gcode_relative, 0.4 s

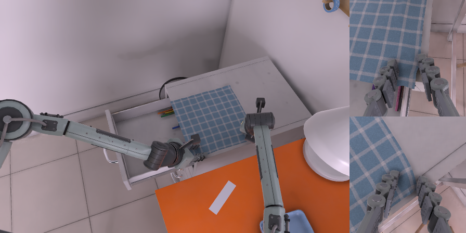R 814 -255 134, 39 -2 -92, -5 -100 0, 30. L 671 -111 134, 59 -31 -75, -46 -89 0, 31. Camera 296 -208 962, 48 24 -85, 43 -90 -1

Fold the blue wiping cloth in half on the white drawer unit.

T1 G91 G1 X0.2 Y0.1 Z-1.3 A0.0 B0.0 C0.0 S19.8
T2 G91 G1 X-0.2 Y-0.2 Z-1.9 A0.2 B0.1 C0.0 S20.7
